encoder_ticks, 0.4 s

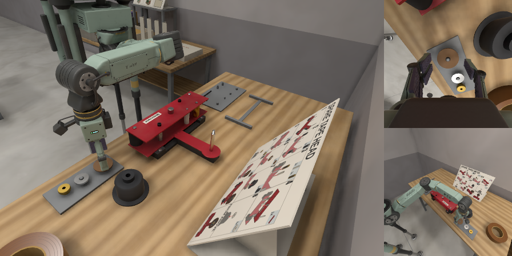R joints -11 108 89 88 72 92 28, 682 -308 55, 0 0 -100, 97 -26 0, 72. Torso joints 571. Base. Camera 1178 -444 522, -56 56 -61, 68 73 5
1917,3272,3057,3051,2873,3094,2363,72,571,0,0,2048

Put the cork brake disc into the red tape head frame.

1918,3259,3070,3058,2885,3080,2360,72,571,0,0,2048
